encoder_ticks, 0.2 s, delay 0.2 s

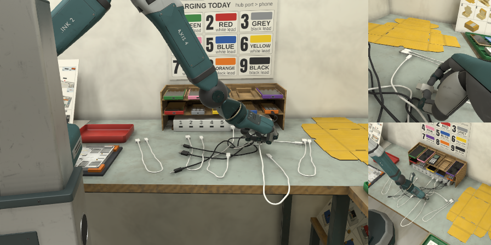R joints 84 39 110 -17 46, 161 -610 852, 46 -25 -85, -48 -88 0, 4, tips 19 32 107, 19 59 109, 6 44 66. Torso joints 585. Base. Camera -654 -263 1178, 95 -14 -29, -15 -99 -3
3001,2493,3304,1858,2570,4,19,32,107,19,59,109,6,44,66,585,0,0,2048

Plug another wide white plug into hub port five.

2931,2424,3401,1825,2584,0,18,43,101,20,48,103,6,45,63,585,0,0,2048
